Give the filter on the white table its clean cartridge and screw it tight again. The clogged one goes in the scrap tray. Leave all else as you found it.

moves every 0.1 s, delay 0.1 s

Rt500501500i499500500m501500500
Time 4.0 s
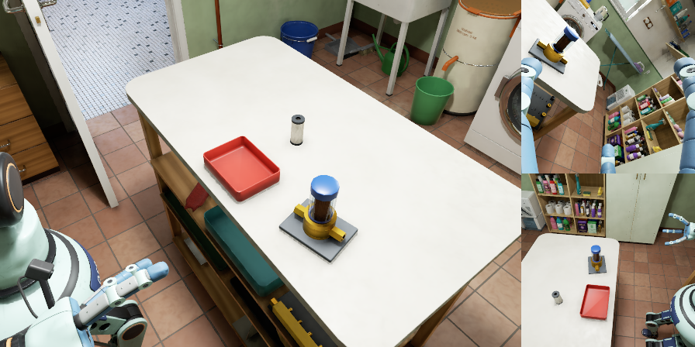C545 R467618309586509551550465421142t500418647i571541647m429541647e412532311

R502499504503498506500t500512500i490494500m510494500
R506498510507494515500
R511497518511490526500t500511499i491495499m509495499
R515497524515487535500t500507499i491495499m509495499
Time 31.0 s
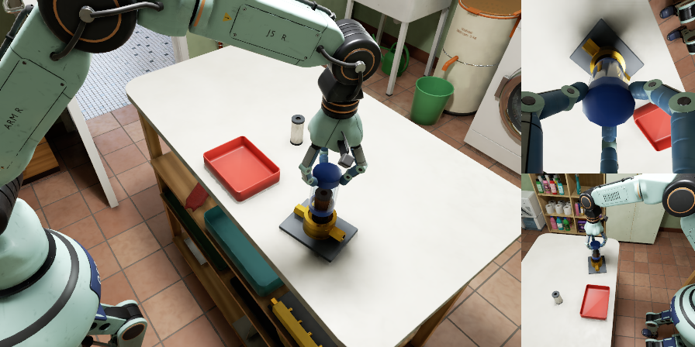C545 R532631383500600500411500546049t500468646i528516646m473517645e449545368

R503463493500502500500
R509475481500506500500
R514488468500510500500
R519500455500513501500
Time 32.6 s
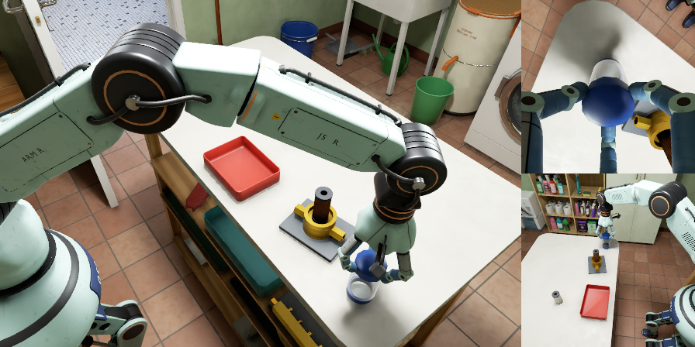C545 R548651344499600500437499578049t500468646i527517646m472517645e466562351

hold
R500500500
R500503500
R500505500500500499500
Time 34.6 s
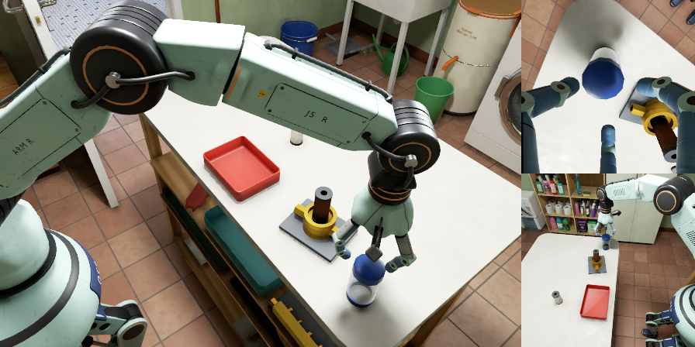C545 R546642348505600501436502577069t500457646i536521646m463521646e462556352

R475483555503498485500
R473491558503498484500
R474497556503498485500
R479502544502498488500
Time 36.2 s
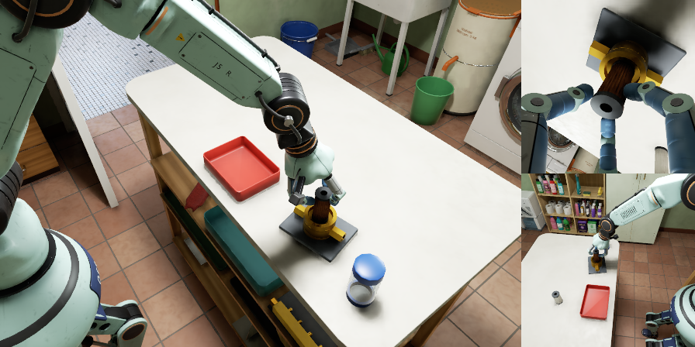C545 R531649383536593508436519575035t500476647i522513647m478513647e440537366

R500507500t500509496i487492494m513493494
R500505500t500514493i481489490m518490490
Rt500516492i481489490m520490489
Ri482490491
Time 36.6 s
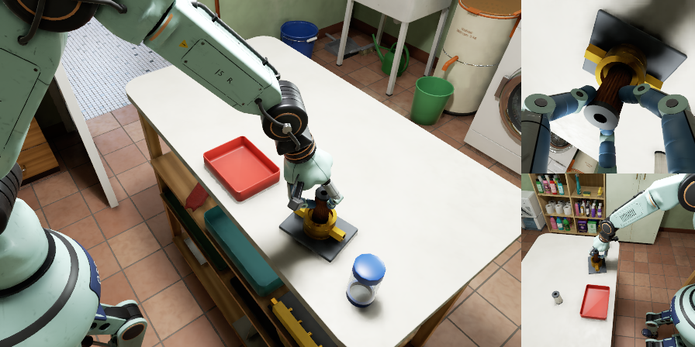C545 R531652383537593508437519575028t500478646i519511646m480510646e442539367

hold
Rt500515493
Ri483489491
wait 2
R501487500
R500472501
R495465505500497499500
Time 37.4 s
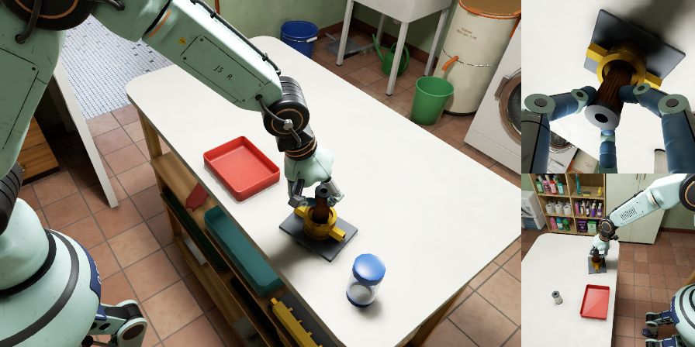C545 R531650383536593508436518575028t500478646i519511646m481511646e441538367

R487468513499493500500
R473479525498487502500t500510496i487493494m512492494
R461491536497481504500m511492495
R455499542498477504500i485493494m512491494
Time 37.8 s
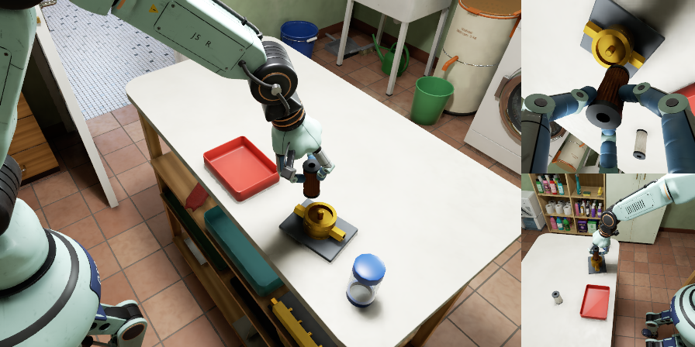C545 R523637391534593511426519565028t500478646i520510646m482511646e432532367

R452503544498476504500t500512495i483492492m514490493
R451506544499476504500t500514494i482490491m517489491
R451508544500476503500t500515493i481490490m518489490
R454512542500476503500
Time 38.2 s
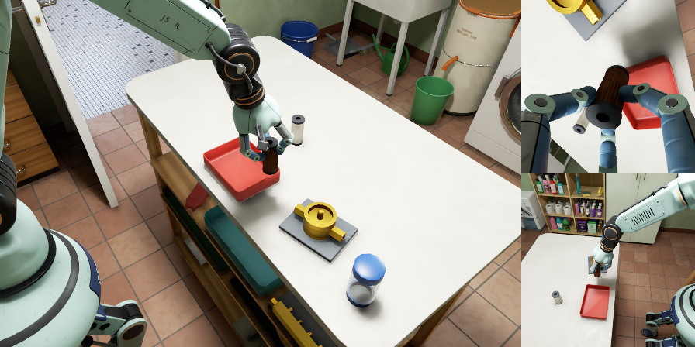C545 R504638407525595517409517539028t500478646i519510646m481511646e423528369

R459517537500479502500
R472521526501486502500
R484522514501492501500
R494515505501496501500
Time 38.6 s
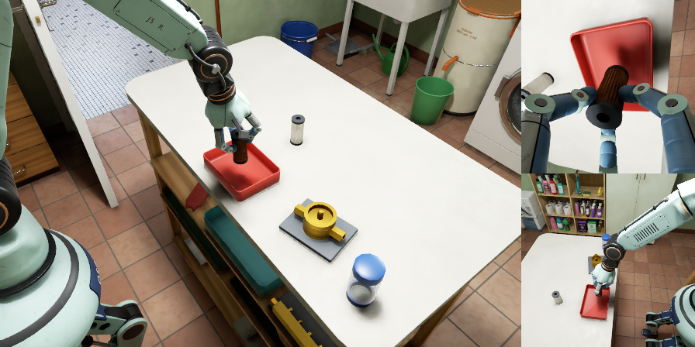C545 R486647423517596523402515510027t500478646i519510646m482511646e421528373

R498505501t500512495i484491492m514490493
Rt500509496i487493494m511491494
hold
R500502500
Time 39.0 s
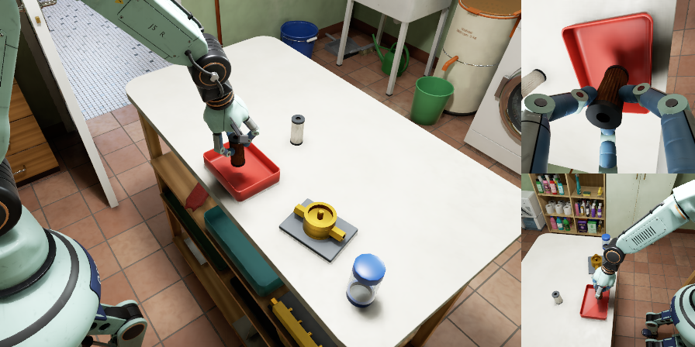C545 R485649424516596524401514508028t500478646i519510646m481510646e423529375

R500512500t500510496
R501522500500500501500
R501525500
R501523500
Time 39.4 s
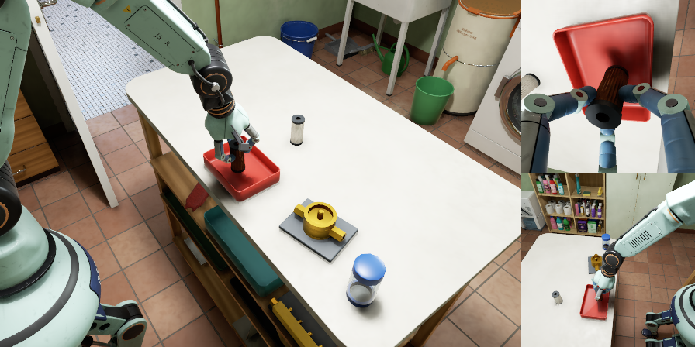C545 R485654424515596524401514508028t500478646i519510646m481510646e426531376

R500517500501500500500
R500511500
hold
hold
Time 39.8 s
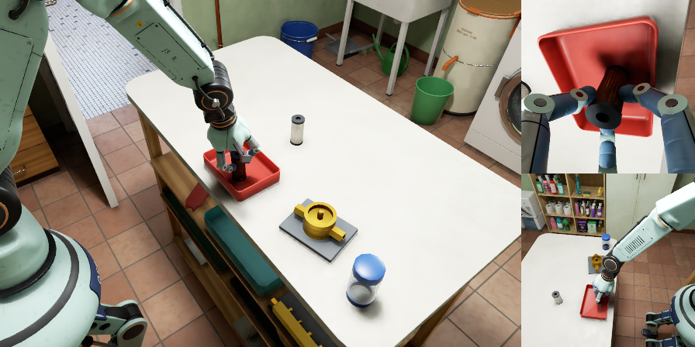C545 R486662424515596525401513508028t500478646i519510646m481510646e430535379

hold
Rt500508497i491495496m509494496
R500499500t500503499i497498499m503498499
R500498500t500499500i501501500m499500500
R500496500t500497500i503502500m497501500
R500485500t500495500i504502500m496502500
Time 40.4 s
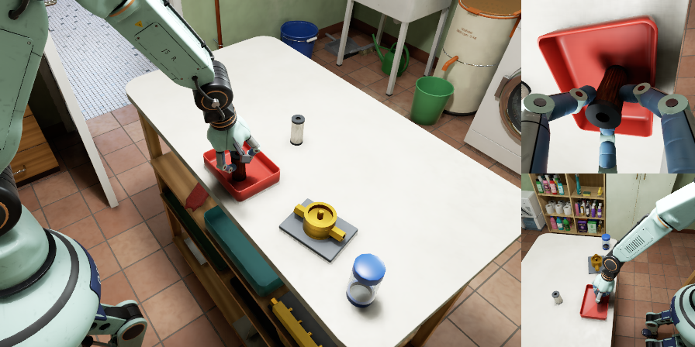C545 R486662424515596525401513508030t500477646i520511647m480511646e430534379

R501472501t500483500i514508500m485509500
R506467505500502500500t500486500m487508500
R514469512500504499500t500490500i510506500
R528478524501507498500i504503500
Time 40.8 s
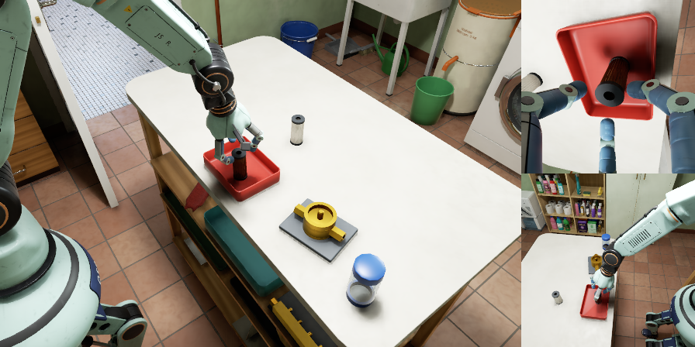C545 R487652425515596525401514509056t500463646i530517647m469517646e425531376

R540488535502510497500
R546497541503511496500
R548501542504511495500
R547504542504512495500
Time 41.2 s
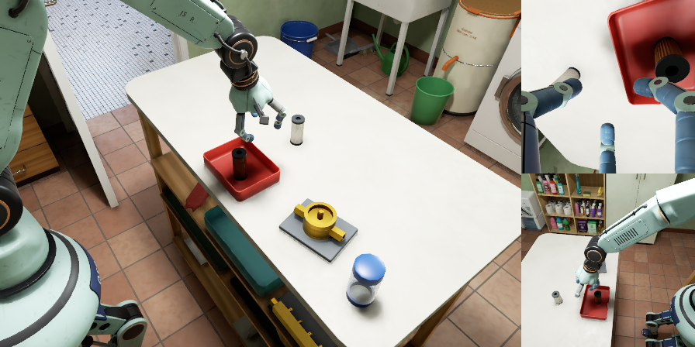C545 R499645436521595524403516520063t500460646i534520647m465519646e431536382

R544506539504511495500
R536507532504509496500
R525506523503506497500
R513504512502503498500
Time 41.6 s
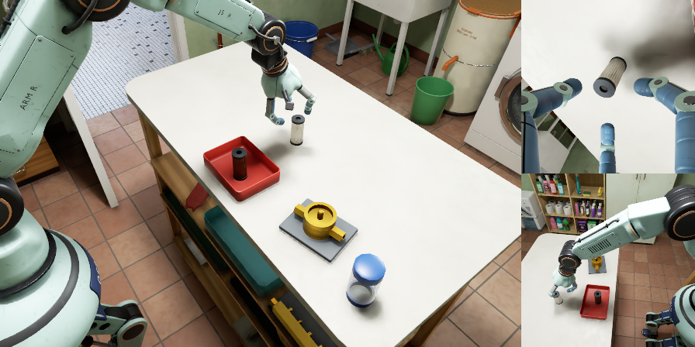C545 R521647455531592525410520538063t500460646i534520647m465519646e441548392

hold
hold
hold
R500508502t500505500i495497500m505498500
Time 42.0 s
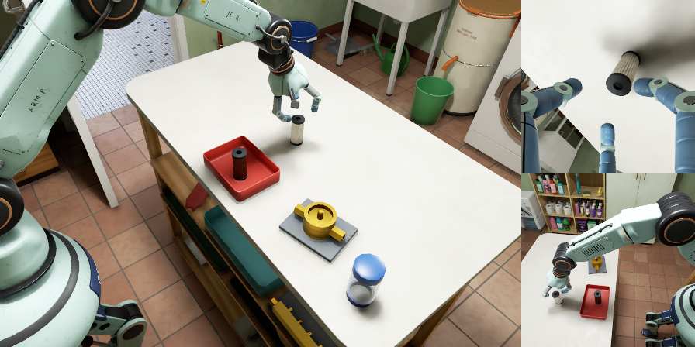C545 R524648458533591526411521540063t500460646i534520647m465519646e443551394

R500516504t500511500i489494500m510495500
R501524504t500511500m510495500
R501527503t500511500i489494500m510495500
R500526502t500511500i490494500m510495500
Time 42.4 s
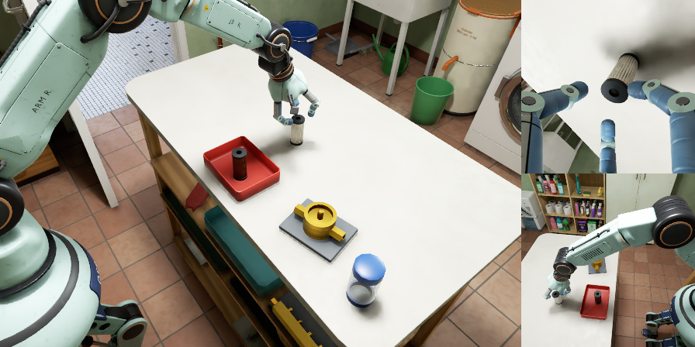C545 R524654459533591526411521540046t500469646i526515647m473516646e445554396

R499522501t500504500i495497500m509495500
R499514500t500500499i499499499m500499500
R500508500t500505497i493496496m507495496
Rt500512495i487493493m514492492
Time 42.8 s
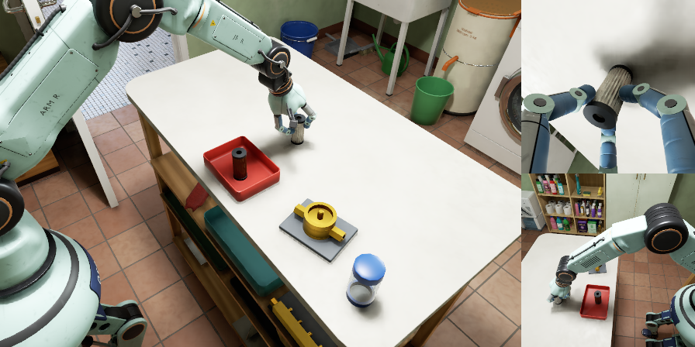C545 R524663460533591526411521540032t500476647i519511647m479513647e447558398

R500502499m514492493
Ri490495496
R500501500i489494495m514491493
Rt500512495i487493494m516490492
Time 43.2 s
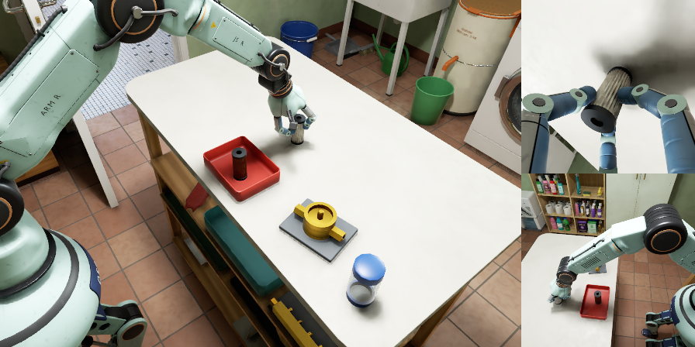C545 R524664460533591526411521540029t500477645i517510645m479512646e447558398

Rt500514495i485492493m517489491
Rt500514494i484491492m518488490
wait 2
R501488500500501500500
R501473500500503501500
R500458497500504501500i486492493
R501451492499506501500
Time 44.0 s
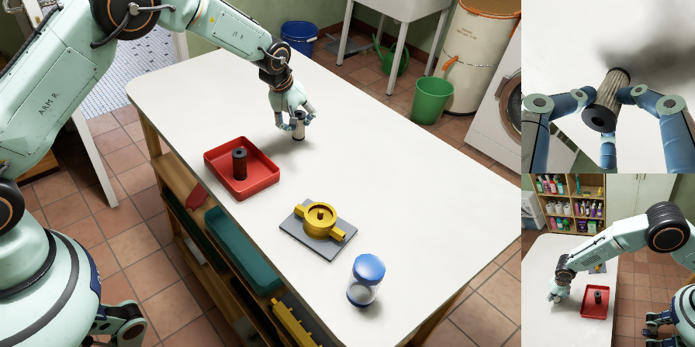C545 R524661460533591525411521541028t500478646i517509645m479512646e446556397

R502457480499507502500
R503468466499508503500
R504482452499508502500
R504493444499508502500i485493493m518487490
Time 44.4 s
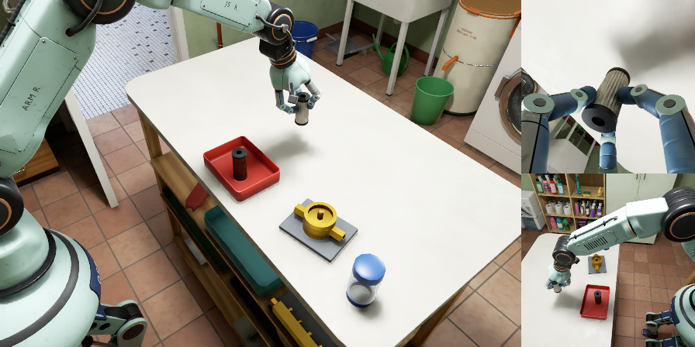C545 R525641451533592521416519550028t500478646i517509645m480512646e441547391

R504498440499509502500
R504499440499509502500
R504499440498508502500
R504500439498508502500t500514494m517486490
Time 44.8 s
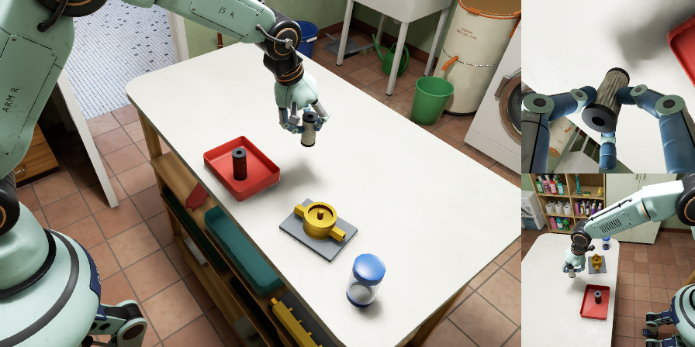C545 R527639426533593516422517561027t500478646i516509645m480512646e438540380

R504500439498509502500
R505500440498509502500
R504503444499508501500
R504506450499507501500
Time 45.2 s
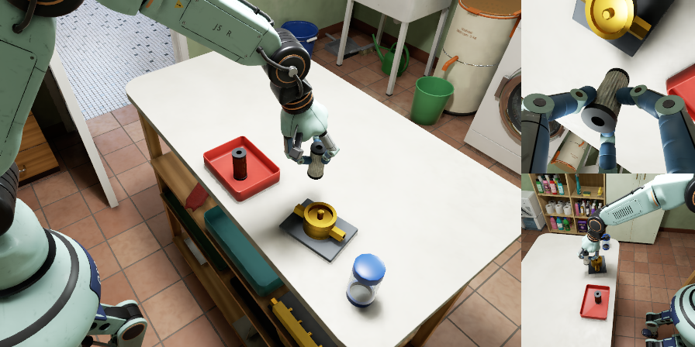C545 R529639399532594510430516570027t500477646i516509645m479511646e437536371

R502511465499505501500
R501515481
R501511493499501500500
Rt499515493i487494493m518486489
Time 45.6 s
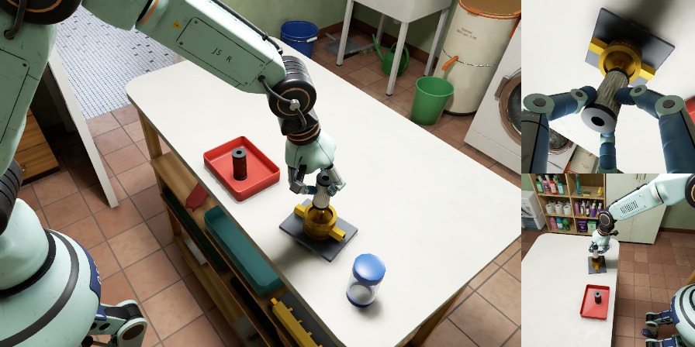C545 R530642384532595508435516574027t500477646i516509645m479511646e439536366

R500500500
hold
R500500500499500500500t499512495i492496496m514488492
R500502500498500499500t499510496i494497497m512489493
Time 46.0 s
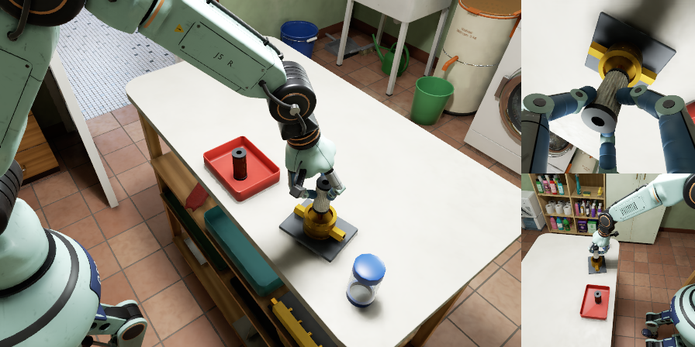C545 R530644383532595507436516575027t500478646i516509645m479511646e439537366

R500504500497500499500t499510496m513489493
R499505501498500499500
R500505501
R500505500
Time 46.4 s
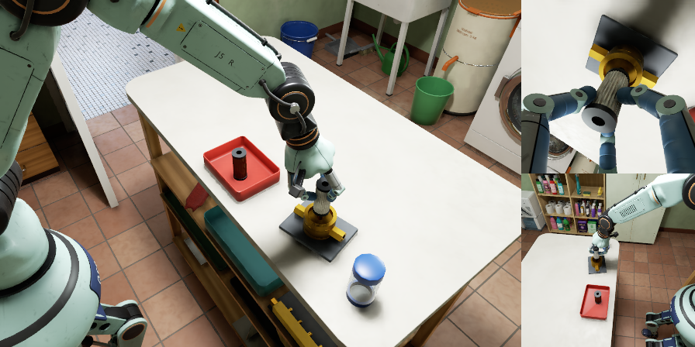C545 R530646383533594504436519574028t500477646i517510645m479511646e440537367

R500505500
R500506500
R500506500t499511495i494497497m513488492
R500505500
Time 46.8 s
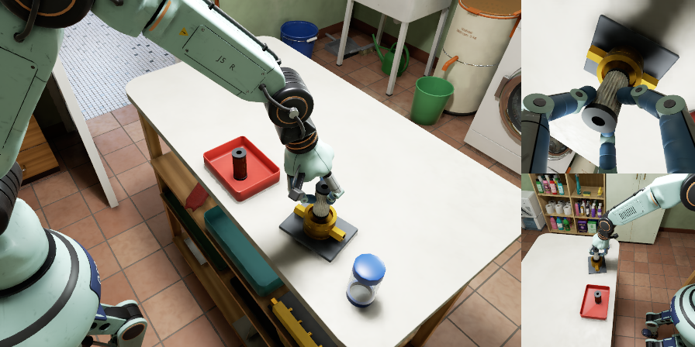C545 R530648383533594504436520574028t500477646i517510645m479511646e441538367

R499505500
R499505500
R500505500
R500505500t499511495i495498498m514488492
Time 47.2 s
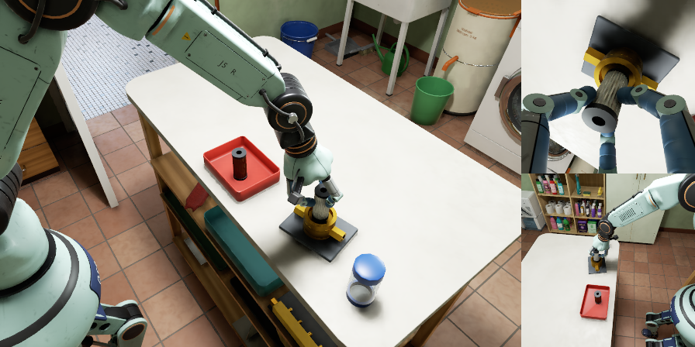C545 R530650383533594504436520574028t500477646i517510645m479511645e442538367

R500505500
R500506500
R500505500
R500500500t499513495i491496497m516486491
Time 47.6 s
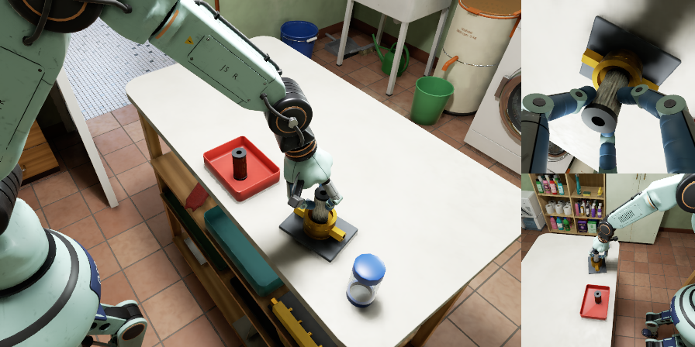C545 R530653383533594504436520574028t500477645i517510645m479511645e443539368

Rt499514494i490495496m517486490
Rt499514494
Rt499514494i491496496
R500500500
hold
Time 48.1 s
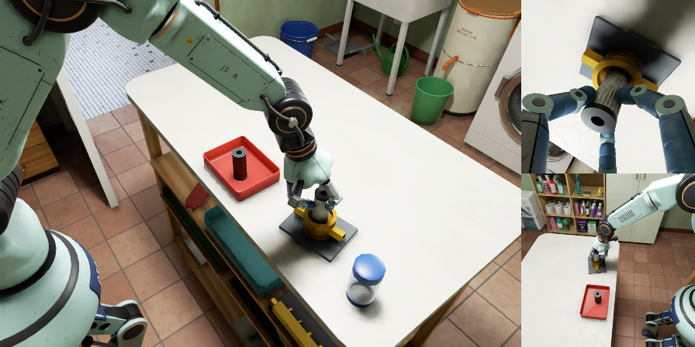C545 R530652383533594504436520574028t500477646i517509645m479511645e443539368

Rt499512495i493497497m515488492
Rt500505498i497499499m506495497
R500499500t500499500i501500500m499500500
R500498500t500497500i502501500m498501500
R500497500t500495500i504502500m496502500
R500489500t500485500i516510500m487508500
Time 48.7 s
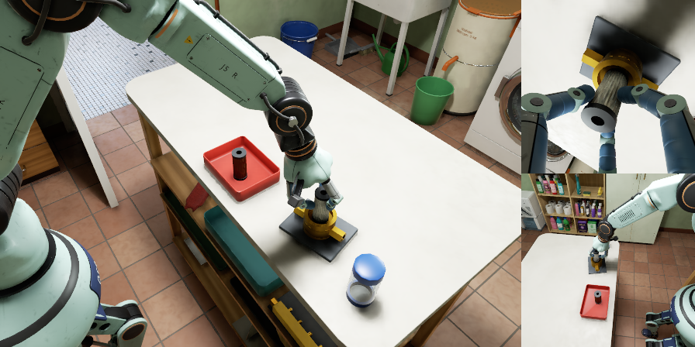C545 R530652383533594504436520574032t500474646i518510646m477512646e442539368

R500477499t500475501i524515501m478513501
R501470496500499501500t500480501i521513501m483511501
R504468492499497502500
R511475480497494505500i506503500
